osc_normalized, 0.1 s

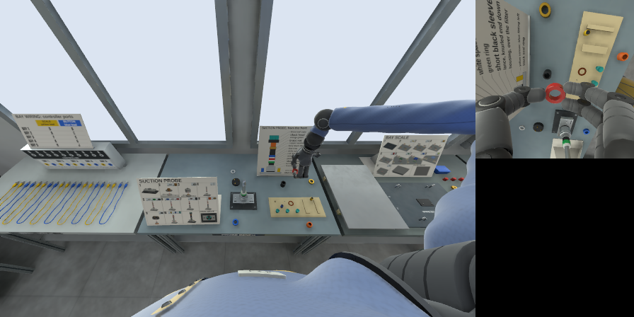R 638 -441 197, 1 9 -100, -100 10 -1, 26, tips 0 -26 158, 15 23 160, -15 22 160. Base. Head -9 48. Camera 134 -22 948, 66 -10 -75, -16 -99 -1

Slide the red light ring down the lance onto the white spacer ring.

[-0.011, 0.137, 0.042, -0.001, 0.003, -0.013, 0.85, 0.000, 0.000, 0.000, 0.000, 0.000, 0.000, 0.000, 0.000, 0.000, 0.000, 0.000, 0.000, 0.000, 0.000]
